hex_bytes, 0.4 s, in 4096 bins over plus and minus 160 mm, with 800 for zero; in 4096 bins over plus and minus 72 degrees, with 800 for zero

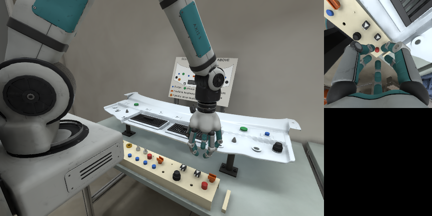R 146 319 474, 0 100 0, 76 0 -65, 36, tips 0 -26 147, 25 -8 147, 15 21 147, -16 21 147, -25 -8 147. Base. Camera 485, 0 33 95, 100 -1 0

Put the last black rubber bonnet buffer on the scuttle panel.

5E75939CF807800603C4D800800800800800800800800800800800800800800800800800800
